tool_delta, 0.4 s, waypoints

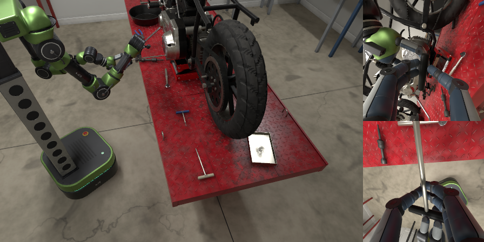R -263 939 1338, -6 97 25, 24 26 -94, 0, tips 0 -4 144, 12 3 146, -12 2 146. L -315 929 1304, 97 1 25, 3 99 -16, 15, tips 0 16 145, 12 -15 147, -12 -15 147. Base. Camera 1906, 2 76 65, 100 -2 0

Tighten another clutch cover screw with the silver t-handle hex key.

R500500499t500509496i500493497m500492496 L500501502500500500486t500480491i500515494m500517493 B500500500
